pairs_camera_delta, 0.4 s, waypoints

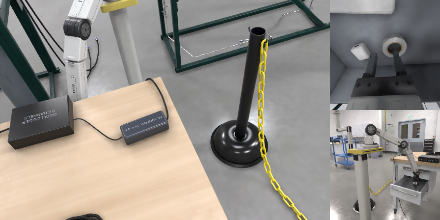R -335 140 1297, 10 65 75, 36 68 -64, 37. Camera 1084, -10 -65 -75

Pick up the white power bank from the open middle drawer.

position x=+8 y=-21 z=+2 rotation rx=+1.9 ry=+10.2 rz=+11.5 grip=+8
